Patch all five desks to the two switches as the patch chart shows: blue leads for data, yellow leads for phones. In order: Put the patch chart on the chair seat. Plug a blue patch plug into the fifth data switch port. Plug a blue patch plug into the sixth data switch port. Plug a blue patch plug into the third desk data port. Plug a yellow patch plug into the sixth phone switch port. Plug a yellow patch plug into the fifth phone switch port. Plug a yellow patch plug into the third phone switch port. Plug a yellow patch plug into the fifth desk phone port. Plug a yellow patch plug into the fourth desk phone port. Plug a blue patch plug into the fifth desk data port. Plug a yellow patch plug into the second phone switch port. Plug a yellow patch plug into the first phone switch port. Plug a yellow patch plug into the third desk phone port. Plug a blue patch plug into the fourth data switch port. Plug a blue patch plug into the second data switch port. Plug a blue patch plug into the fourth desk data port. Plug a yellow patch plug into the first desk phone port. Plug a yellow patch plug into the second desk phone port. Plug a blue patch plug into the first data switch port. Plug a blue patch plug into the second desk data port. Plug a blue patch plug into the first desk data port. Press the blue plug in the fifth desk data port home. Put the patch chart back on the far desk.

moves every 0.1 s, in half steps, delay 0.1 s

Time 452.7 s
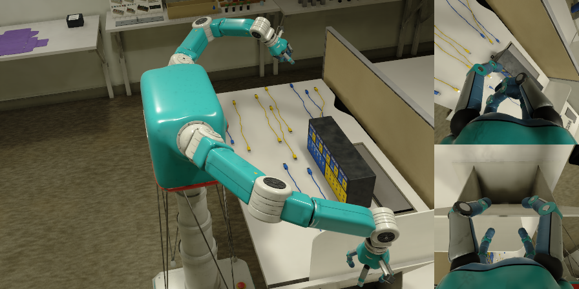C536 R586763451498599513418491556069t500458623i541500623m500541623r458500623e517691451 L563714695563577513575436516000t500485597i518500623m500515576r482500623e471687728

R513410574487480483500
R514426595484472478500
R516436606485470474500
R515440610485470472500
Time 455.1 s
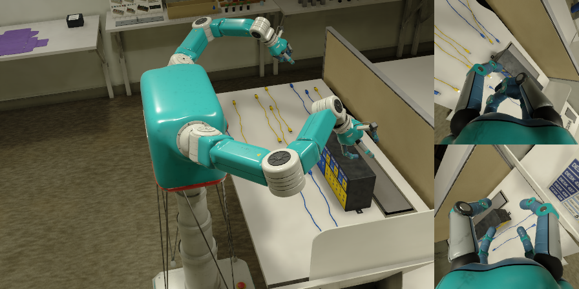C536 R599714529563577513425564484063t500460623i536500624m500536625r464500624e527679461 L563714695563577513575436516000t500485598i518500623m500515576r482500623e471687728

Ri489500499m500485496r511500499
Ri489500499m500486495r511500499
Ri491500499m500486494r510500499
Ri494500499m500486493
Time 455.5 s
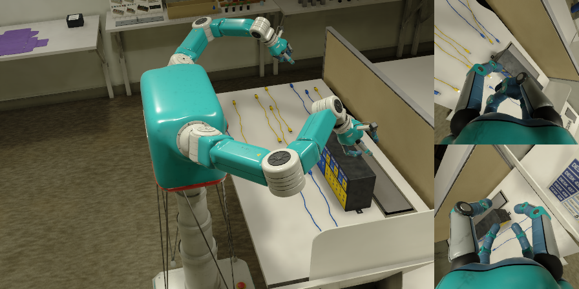C536 R599714529563577513425564484046t500460623i524500624m500519620r475500624e527679461 L563714695563577513575436516000t500485598i518500623m500516575r482500623e471687728

Rm500487492
Rm500488491
Rm500488491
Rm500489490
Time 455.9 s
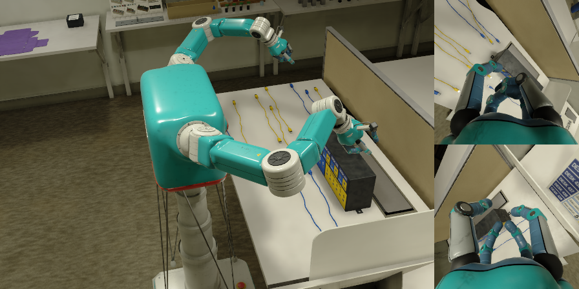C536 R599714529563577513425564484029t500460623i519500623m500503611r482500623e527679461 L563714695563577513575436516000t500485598i518500623m500515576r482500623e471687728

Rm500490490
R498504502m500491489e502514500 L498504500e502512502
R498516502m500492489e506534499 L498516500e504532501
R500530502m500493488e506550499 L500530500e506546501
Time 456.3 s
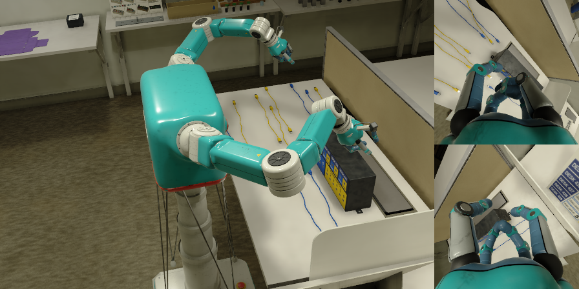C536 R599715529563577513425564484017t500460623i519500623m500491599r482500623e527680461 L563715695563577513575436516000t500485598i518500623m500516575r482500623e471688728

R500540500m500494488e506560499 L500540500e504556501
R498546500m500496490e506566499 L498546500e504560501
R498542500m500498492e504558499 L498542500e504554501
R498538500m500499494e504552501 L498536500e504548501
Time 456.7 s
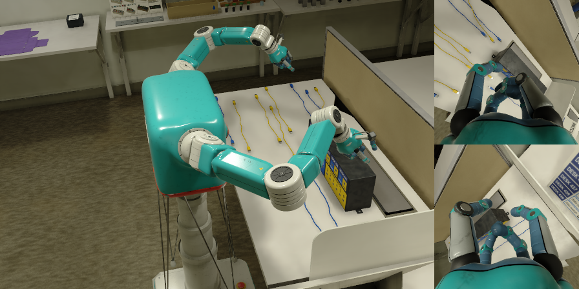C536 R599724529563577513425564484009t500460623i519500623m500483585r482500623e529693461 L563724695563577513575436516000t500485597i518500623m500515576r482500623e472699728

R498538500m500500496e504554501 L498538500e504550501
R498540500e506556501 L498540500e502552498
R500536500e504550501 L500536500e504548501
R500536500e504550501 L500536500e504548501
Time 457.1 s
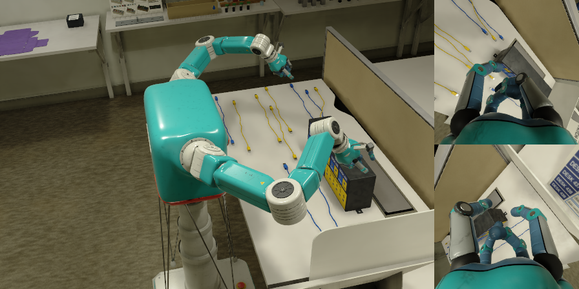C536 R599734529563577513425564484009t500460623i519500623m500483580r482500623e530705461 L563734695563577513575436516000t500485598i518500623m500515575r482500623e472711728

R498540500e504556501 L498540500e504552501
R498542500e506558501 L498540500e504552501
R498536500e506554501 L498538500e504548501
R498534500e504550501 L498536500e504546501
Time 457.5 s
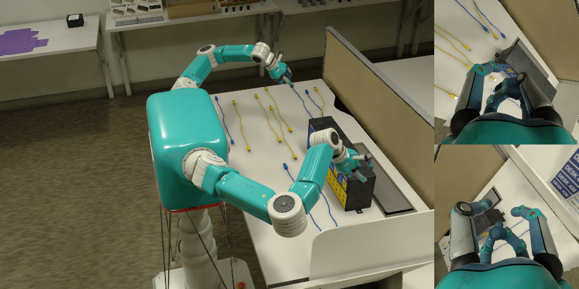C536 R599743529563577513425564484009t500460623i519500623m500483579r482500623e530716461 L564743695563577513575436516000t500485598i518500623m500516575r482500623e473721728

R498534500e506552501 L498534500e506550501
R498528500e508554502 L498528500e508548500
R498516500e505540503 L498514500e506534499
Re506522501 Le504516499
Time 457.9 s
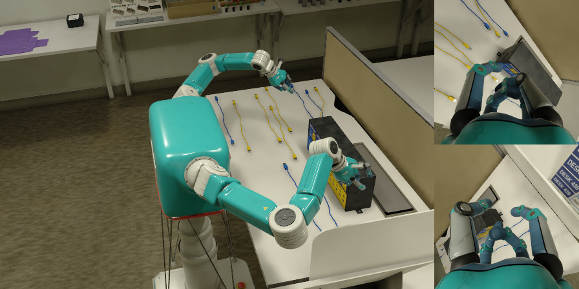C536 R599751529563577513425564484009t500460623i519500623m500483579r482500623e532728461 L563751695563577513575436516000t500485598i518500623m500515575r482500623e474732729

hold
hold
hold
R498498500
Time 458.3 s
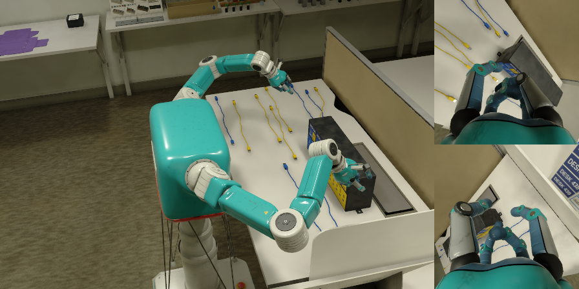C536 R599751529563577513425564484009t500460623i519500623m500483579r482500623e532731461 L563751695563577513575436516000t500485598i518500623m500516575r482500623e475734729

Rt500511500
Rt500508504
Rt500516500
Rt500524492
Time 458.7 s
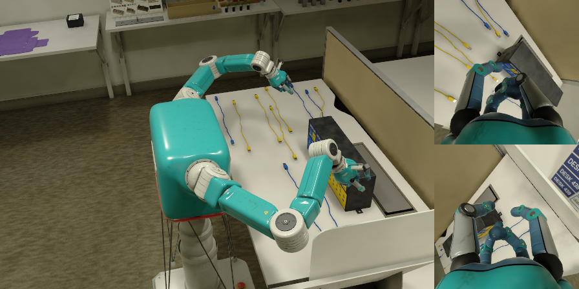C536 R599752529563577513425564484002t500467624i519500623m500483579r482500623e532731461 L563752695563577513575436516000t500485597i518500623m500515575r482500623e475734729

Rt500529485
Rt500525485
Rt500519486
Rt500516488
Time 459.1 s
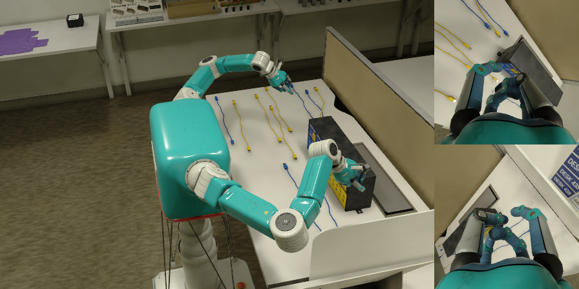C536 R599752529563577513425564484000t500498612i519500623m500483579r482500623e532731461 L563752695563577513575436516000t500485598i518500623m500515575r482500623e475734729

Rt500514488
Rt500514488
Rt500514486
Rt500514484
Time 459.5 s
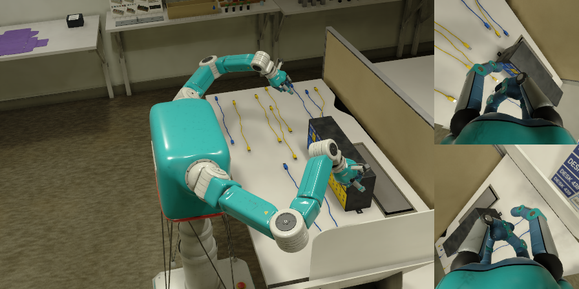C536 R599752529563577513425564484000t500508607i519500623m500484579r482500623e532731461 L563752695563577513575436516000t500485598i518500623m500516575r482500623e475734729

Rt500514482
Rt500513480 L499496494500498500500
L504498470500488500500
Rt500510483 L513502441500476500500
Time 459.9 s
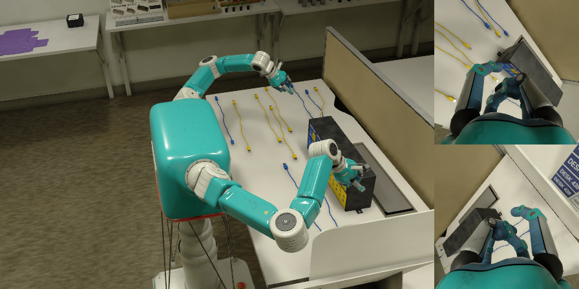C536 R599752529563577513425564484000t500513602i519500623m500486580r482500623e532731461 L563752695563577514575436516000t500485598i518500623m500515575r482500623e475734728

L521518412500464500500
L524538397500454500500e623510424
L524564399500450500500e611494419
L521582410502452498500e593484420
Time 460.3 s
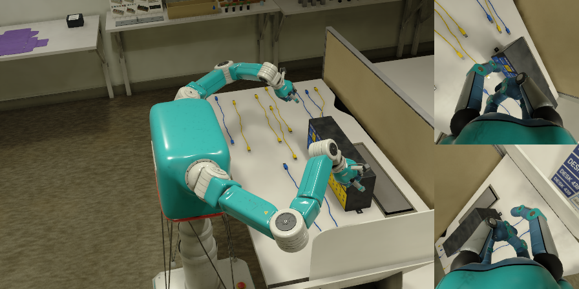C536 R599752529563577513425564484000t500514600i519500623m500485579r482500623e532730461 L567757678557577529569436535000t500485598i518500623m500516575r482500623e496737718

L517594420500454500500e582484415
L514596423500456500500e575486408
L514598425500456500500e568490400
L514596425500458500500e563494387
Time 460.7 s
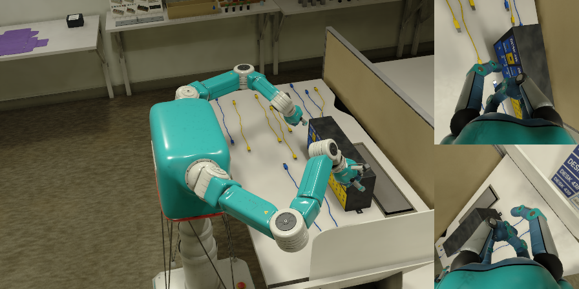C536 R599752529563577513425564484000t500514600i519500623m500485579r482500623e532730461 L572777660543577547553436555000t500485597i518500623m500515575r482500623e514734699

L514594425500460500500e552510382
L513594421498462498500e537544383
L514590417498466498500e526566379
L515584419500470500500
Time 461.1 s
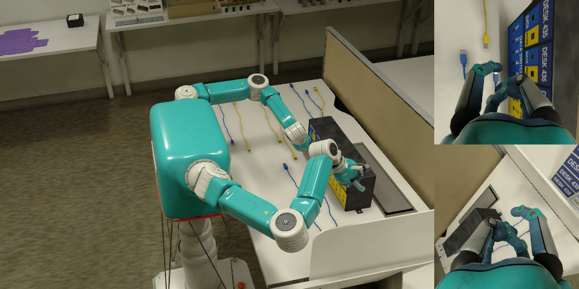C536 R599752529563577513425564484000t500514601i519500623m500485578r482500623e532730461 L575798644527576559533435569000t500484598i518500623m500515575r482500623e526737673

L518574436500478500500
L517566461498486500500
L509550488
L503534503
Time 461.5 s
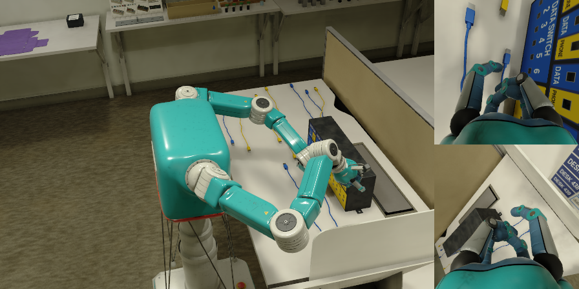C536 R599752529563577513425564484000t500514599i519500623m500485578r482500623e532731461 L578816630516576563521435573000t500485598i518500623m500516575r482500623e526751650

L501516506500500498500
hold
L500496502500500500500
hold
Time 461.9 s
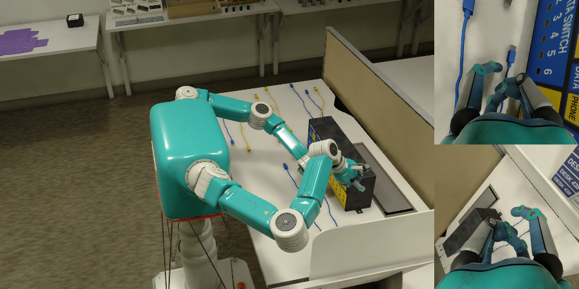C536 R599752529563577513425564484000t500514600i519500623m500485578r482500623e532731461 L579821631516576563520435574000t500485598i518500623m500515575r482500623e526754648

hold
L503500523500498500500
L508506547500496500500
L510518549
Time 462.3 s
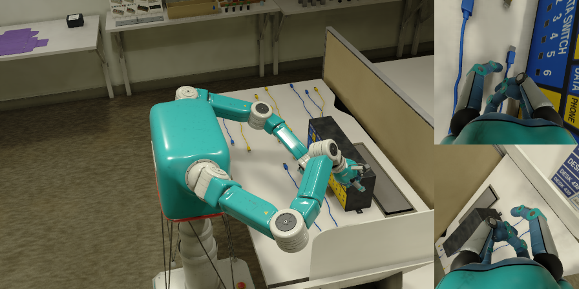C536 R599752529563577513425564484000t500514599i519500623m500485578r482500623e532731461 L579821633516576563520435574000t500485598i518500623m500516575r482500623e526754650

Rt500509486 L507524534
L503520517
L501514506
L500506500
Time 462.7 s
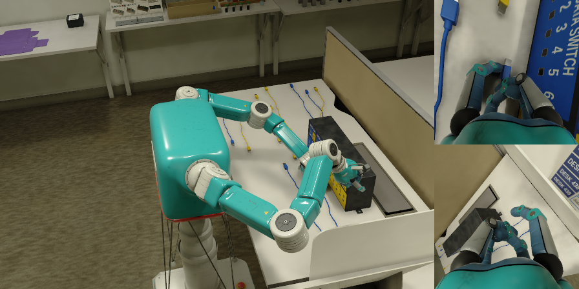C536 R599752529563577513425564484000t500514599i519500623m500485578r482500623e532731461 L581826641515576563519435574000t500485597i518500623m500515575r482500623e525756653

hold
hold
hold
Li492500499
Li486500493r507500500
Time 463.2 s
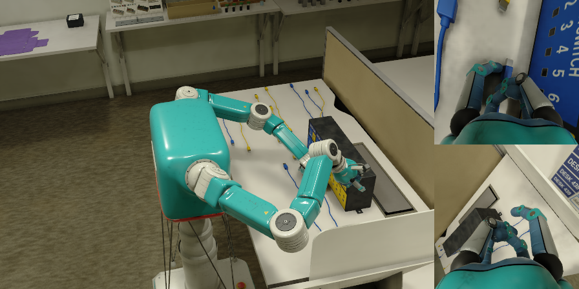C536 R599752529563577513425564484000t500514600i519500623m500485578r482500623e532731461 L581827641515576563519435574000t500484598i518500623m500516575r482500623e525757653

Li486500493r514500493
Li487500492r514500493
Li487500491r513500493
hold
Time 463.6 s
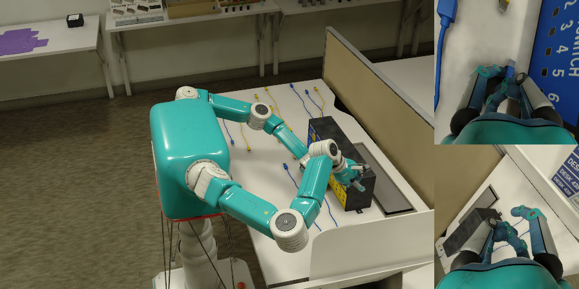C536 R599752529563577513425564484000t500514599i519500623m500485578r482500623e532731461 L581827641515576563519435574000t500485597i510500620m500515575r486500622e525757653

Li487500492
hold
hold
L500468500
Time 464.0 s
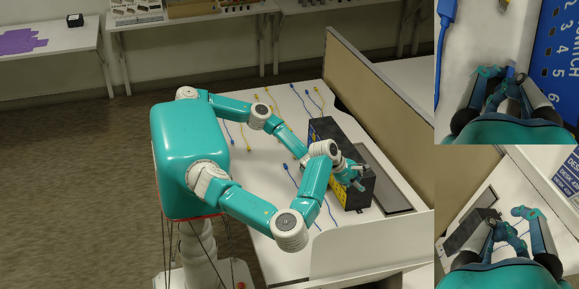C536 R599752529563577513425564484000t500514600i519500623m500485578r482500623e532731461 L581827641515576563519435574000t500484598i509500619m500516575r485500622e525757653

L500442502498506498500
L493442505498524500500
L486458507498542500500
Rt500509486 L484476509498552500500
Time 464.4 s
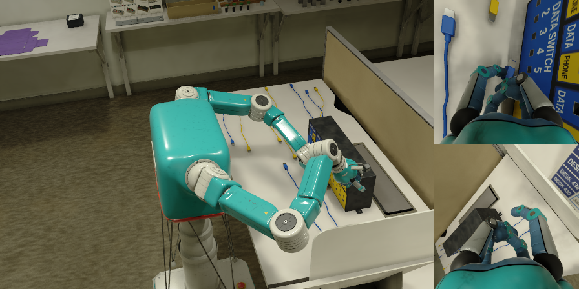C536 R599752529563577513425564484000t500514599i519500623m500485578r482500623e532731461 L581818641523577560528436572000t500485598i509500619m500516574r485500622e526751660

L484488509498556500500
Rt500509486 L484494507500556502500
L487496505500554502500
L487496505498554502500
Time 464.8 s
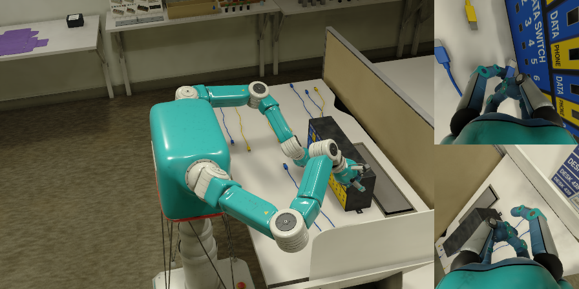C536 R599752529563577513425564484000t500514599i519500623m500485578r482500623e532731461 L578816643545578545555437555000t500485597i509500619m500515575r485500622e525744676

L484496507498556502500
L484496507498556502500
L486496507498554502500e474476556
L486498507498554502500e473474551
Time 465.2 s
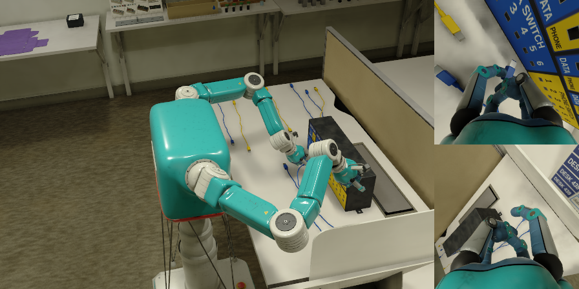C536 R599752529563577513425564484000t500514599i519500623m500485578r482500623e532731461 L576816644558579522573438529000t500484598i509500619m500516575r485500622e520740689

L488500508500554502500e474476546
L502506511500544500500
L520510512498534500500
L532510513498518502500
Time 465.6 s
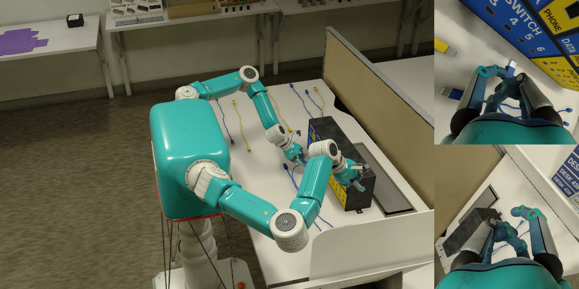C536 R599752529563577513425564484000t500515599i519500623m500485578r482500623e532731461 L575818645561579500579439501000t500485597i509500619m500515575r485500622e515736698

L533508509
L520502502500500500500
hold
hold
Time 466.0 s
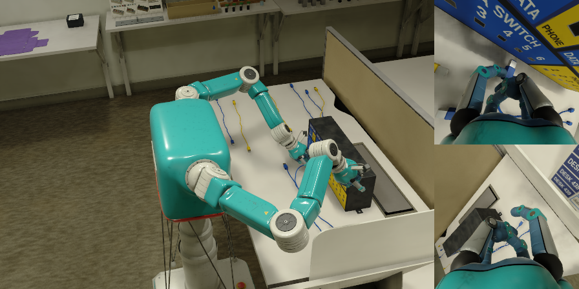C536 R599752529563577513425564484000t500514600i519500623m500485578r482500623e532731461 L581820646560580496580439498000t500484597i509500619m500516575r485500622e515736698

L498496500
L500496500
L509496504499500496500
L519496506495500493500
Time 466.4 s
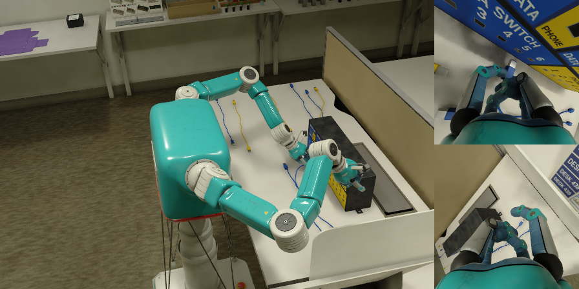C536 R599752529563577513425564484000t500514598i519500623m500485578r482500623e532731461 L581820647561579496579439498000t500485598i509500619m500516574r485500622e515736698

L519496506497500495500
L516496503e503496495
L510496500e506494491
L506496501
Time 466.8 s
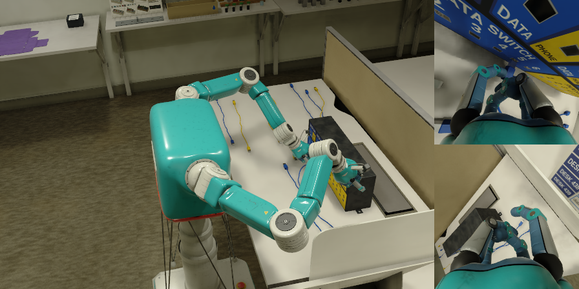C536 R599752529563577513425564484000t500515599i519500623m500485578r482500623e532730461 L586819648563577495577437499000t500484597i509500619m500515575r485500622e515737698

L504496501
L504496499
hold
hold
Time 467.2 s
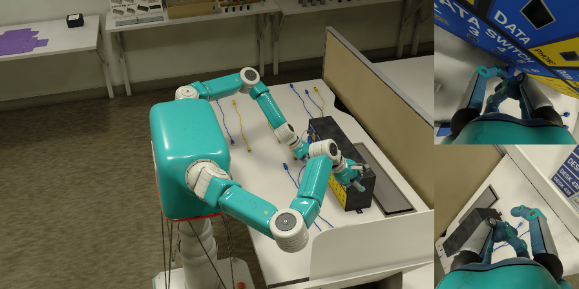C536 R599752529563577513425564484000t500514599i519500623m500485578r482500623e532730461 L586820648563578495578437499000t500484598i509500619m500516575r485500622e515737697

L506496501
L510496502
L512496503
L514494503500500498500
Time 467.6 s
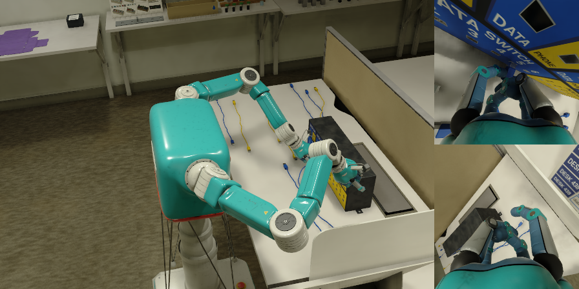C536 R599752529563577513425564484000t500515599i519500623m500485578r482500623e532730461 L587820648563578494578437499000t500484597i509500619m500515575r485500622e516737697

L514496501
L516496501
L514498501
L512496501
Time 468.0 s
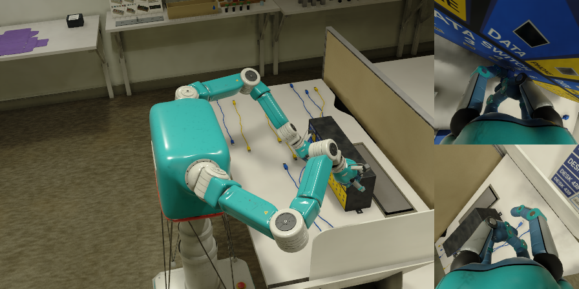C536 R599752529563577513425564484000t500514600i519500623m500485577r482500623e532730461 L589820648563577495578437499000t500484597i508500618m500516575r485500622e516738696

L514496501
hold
L502494498
L495494497t500488479
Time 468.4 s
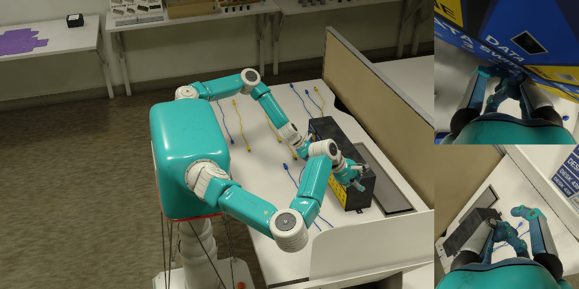C536 R599752529563577513425564484000t500515598i519500623m500485578r482500623e532730461 L590820649563577495577437499000t500484598i508500618m500516574r485500622e516738696

L495494497
Lt500491485m500502504
hold
hold
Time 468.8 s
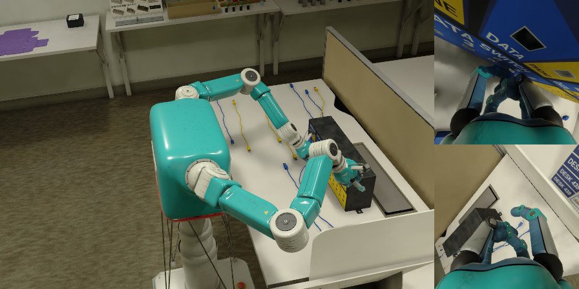C536 R599752529563577513425564484000t500515599i519500623m500485577r482500623e532730461 L590820648563577495577436499000t500483597i508500618m500515574r485500623e516738696

Lt500493488i507500499m500502503r497500500
Lr495500500
Lr494500500
Li508500500r497500500
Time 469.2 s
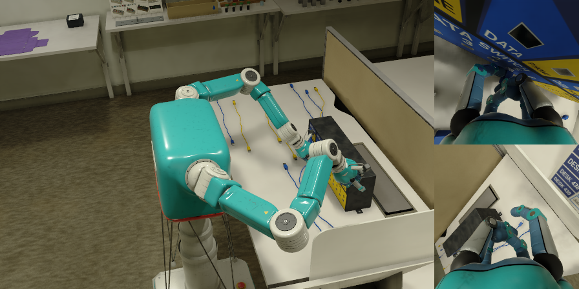C536 R599752529563577513425564484000t500514599i519500623m500485577r482500623e532730461 L590820648563577494577436499000t500484598i513500617m500515574r482500622e516738696

Li505500503r501500500
Li500500503r503500501
Li496500502
Li497500502
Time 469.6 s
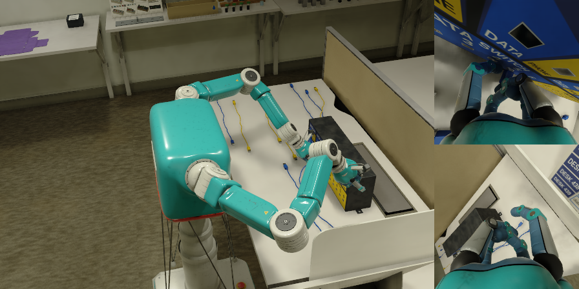C536 R599752529563577513425564484000t500515599i519500623m500485577r482500623e532730461 L590820648563577495577436499000t500484597i518500620m500515574r482500623e516738696

Li500500503
hold
hold
L488494497502490498500
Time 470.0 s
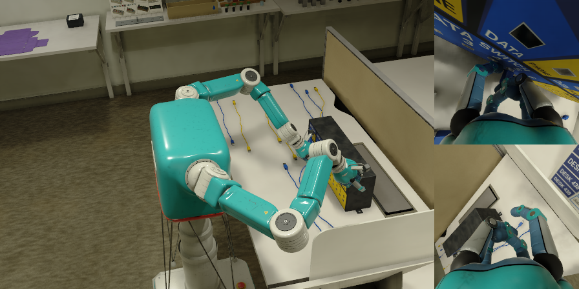C536 R599752529563577513425564484000t500515600i519500623m500485577r482500623e532730461 L590820648563577495577436499000t500484597i517500623m500515574r483500623e516738696

L479492493504480499500e503500495
L470496489504472499500e510504484
L470498489504468499500
L479500493502478500500
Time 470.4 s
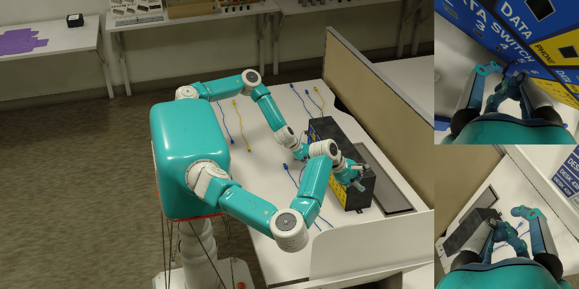C536 R599752529563577513425564484000t500515598i519500623m500485577r482500623e532730461 L585819647564577507576436509000t500484598i517500623m500515574r483500623e517738694

hold
L498498502m500502504
hold
hold
hold
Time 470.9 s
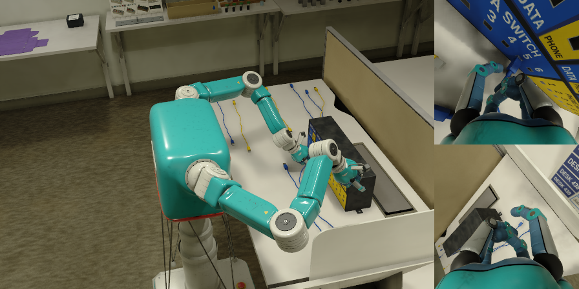C536 R599752529563577513425564484000t500515599i519500623m500485577r482500623e532730461 L583820647563577511576436514000t500484598i517500623m500515574r483500623e518740693

hold
hold
L500494500
hold
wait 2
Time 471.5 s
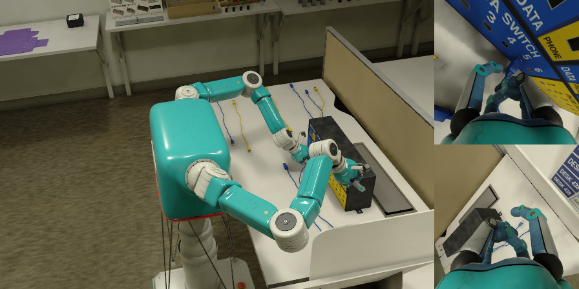C536 R599752529563577513425564484000t500515598i519500623m500485577r482500623e532730461 L583820647563577511576436514000t500484597i517500623m500515574r483500623e518740693

L497494497
L497494493
hold
L498496498
hold
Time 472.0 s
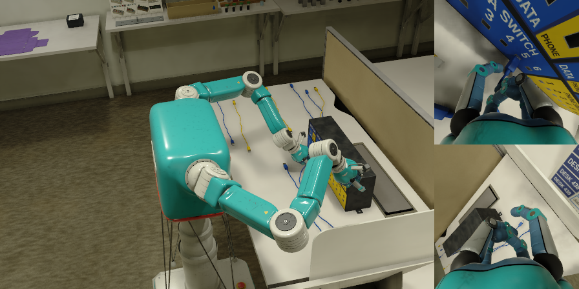C536 R599752529563577513425564484000t500515599i519500623m500485577r482500623e532730461 L583819646563577511576436514000t500484598i517500623m500515574r483500623e518740693

hold
Li490500497r511500497
Li486500493r514500493
Li486500492r514500492
Li486500491r514500491
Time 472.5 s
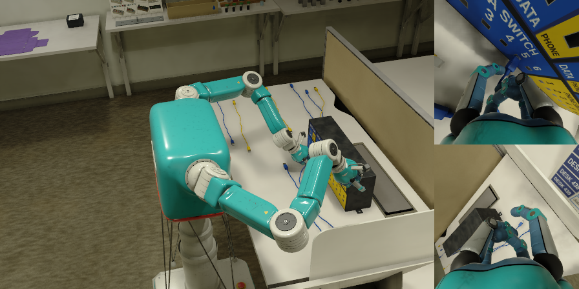C536 R599752529563577513425564484000t500515598i519500623m500485577r482500623e532730461 L583819646563577511576436514000t500484598i510500621m500516574r490500621e518740692

Li487500491r513500491
Li487500491r513500491
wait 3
L504496501
L506496501
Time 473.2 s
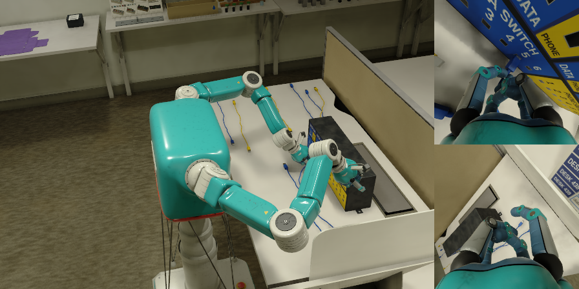C536 R599752529563577513425564484000t500515599i519500623m500485577r482500623e532730461 L583820646563577511576436514000t500484597i507500619m500515574r494500618e518740692

L508496502
L512496503
L514494503
L516494503
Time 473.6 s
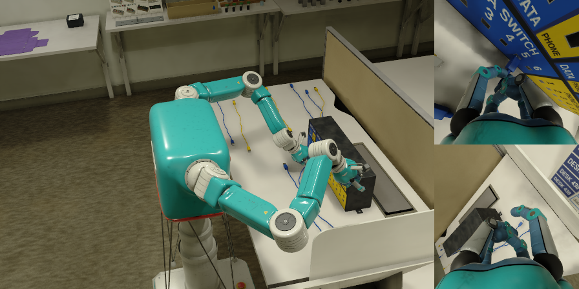C536 R599752529563577513425564484000t500515598i519500623m500485577r482500623e532730461 L583820646562577511576437514000t500484597i507500619m500515574r494500618e518740692

L519494506
L517496506
L519494506
L519496506
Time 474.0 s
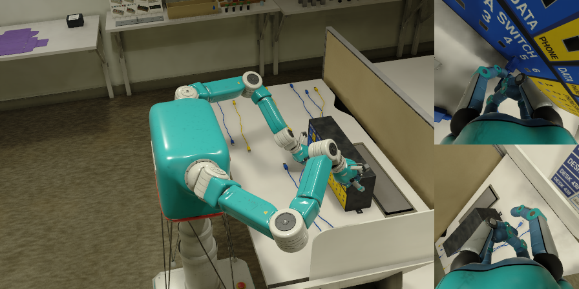C536 R599751529563577513425564484000t500515599i519500623m500485577r482500623e532730461 L585819646562577511576437514000t500484598i507500618m500515574r494500618e518740692

hold
hold
hold
L502496502
L492496500
